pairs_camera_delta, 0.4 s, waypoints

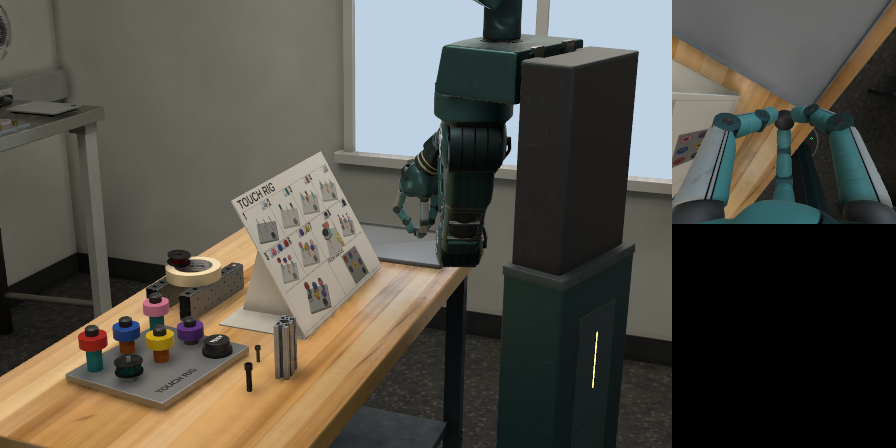R 188 11 2176, -1 90 44, 93 17 -33, 19, tips 0 -17 152, 15 9 151, -16 9 152. Base. Camera 780, -1 -95 -31

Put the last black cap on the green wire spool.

position x=-112 y=-59 z=-89 rotation rx=+14.6 ry=-7.3 rz=+4.6 grip=-15 thumb thumb_x=+0 thumb_y=+9 thumb_z=-4 index index_x=-12 index_y=-8 index_z=-7 middle middle_x=+13 middle_y=-8 middle_z=-7 | base forward=+0 left=+0 turn_left=+0.0
